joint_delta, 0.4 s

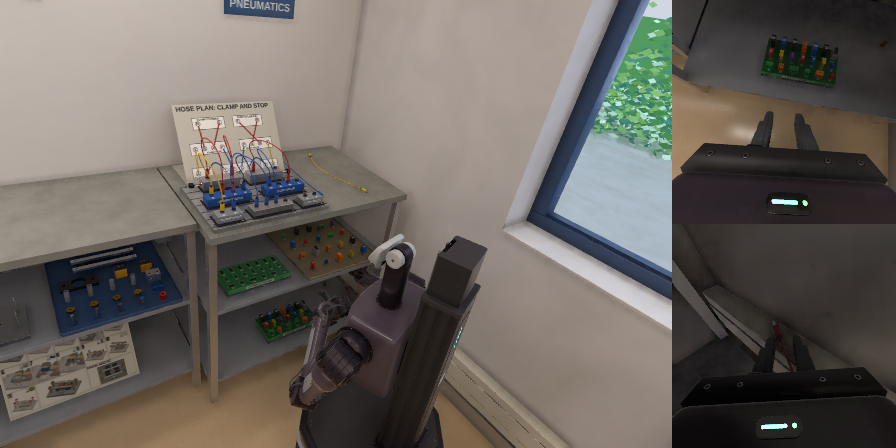R joints 4 47 -6 70 23 -49 -121, 516 -709 314, 37 -82 -44, -91 -41 0, 26. L joints 21 -5 -58 106 -56 -102 99, 378 -145 381, 56 -14 -82, -25 -97 -1, 30. Torso joints 192. Base. Camera -276 970 1612, 43 -75 -51, -82 -56 14

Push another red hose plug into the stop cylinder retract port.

R510499497487495506501500 B500500500
